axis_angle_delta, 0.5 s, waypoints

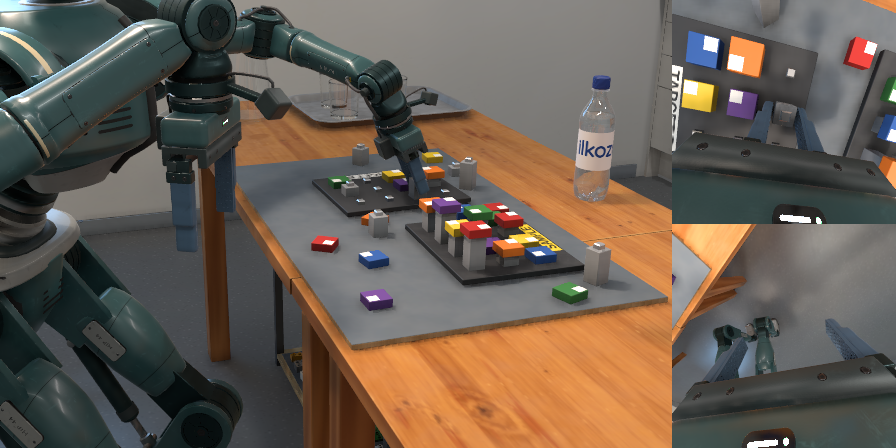R 355 -324 974, 0 0 -100, 0 -100 0, 110. L 488 413 788, 31 20 -93, 52 -85 0, 32. Base. Camera 678 -1183 1308, -20 92 -35, 98 21 0

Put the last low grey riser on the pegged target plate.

left position: 0.0 0.1 1.7; gripper: 3.3
base: 0.0 0.0 0.0
